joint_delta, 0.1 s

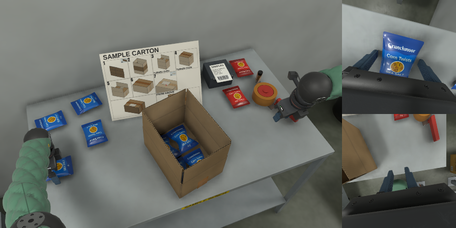R joints 90 54 -110 125 -117 70 78, 661 -217 282, 26 0 -97, 0 -100 0, 31. L joints 68 39 -102 42 -82 59 89, 922 575 14, 0 0 -100, 100 -6 0, 109. Torso joints 860. Base. Camera 241 385 1110, 55 -25 -80, -39 -92 2

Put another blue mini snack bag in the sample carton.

L501502499504498498503495 B500500500
